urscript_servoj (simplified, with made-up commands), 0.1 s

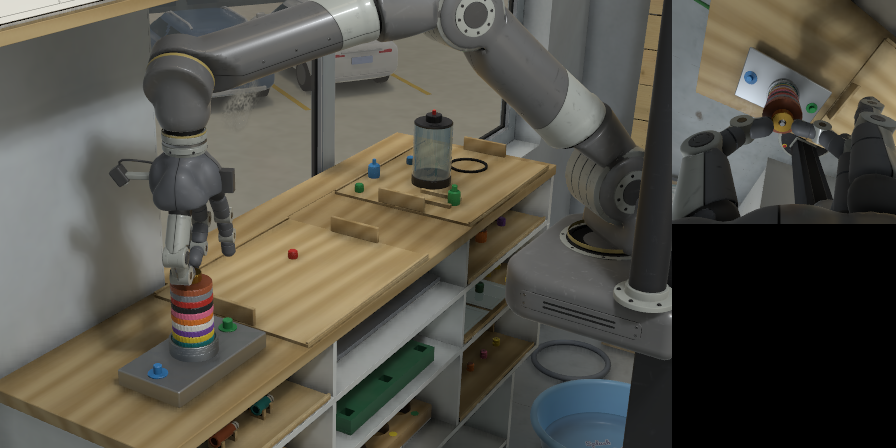R joints -51 39 5 65 -30 91 92, 453 535 152, 0 0 -100, 45 -89 0, 21, tips 0 -25 159, 30 104 173, 0 19 160, -30 95 176. Torso joints 665. Base. Camera -487 1555 812, 52 -76 -39, -82 -57 1
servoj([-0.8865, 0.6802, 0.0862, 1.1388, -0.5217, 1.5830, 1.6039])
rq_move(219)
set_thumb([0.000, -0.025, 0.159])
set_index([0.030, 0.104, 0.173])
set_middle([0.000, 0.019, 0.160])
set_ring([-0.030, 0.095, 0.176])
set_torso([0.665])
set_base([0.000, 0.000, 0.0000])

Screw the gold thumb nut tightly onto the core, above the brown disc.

servoj([-0.8548, 0.6886, 0.1427, 1.1321, -0.5618, 1.5872, 1.3090])
rq_move(222)
set_thumb([0.000, -0.026, 0.159])
set_index([0.030, 0.105, 0.173])
set_middle([0.000, 0.020, 0.160])
set_ring([-0.030, 0.096, 0.176])
